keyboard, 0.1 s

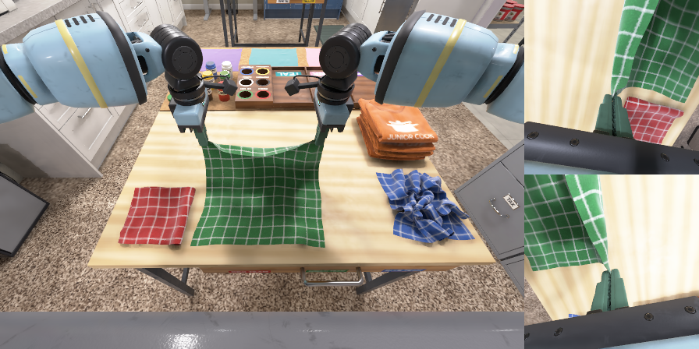R 145 370 392, 1 100 2, 0 -2 100, 2. L -149 371 392, 0 100 2, 1 2 -100, 2. Base. Head 0 53. Camera 1274, 0 80 60, 100 0 0

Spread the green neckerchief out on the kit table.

R> f2 s12 i1 z2 L> f3 s11 i1 z3
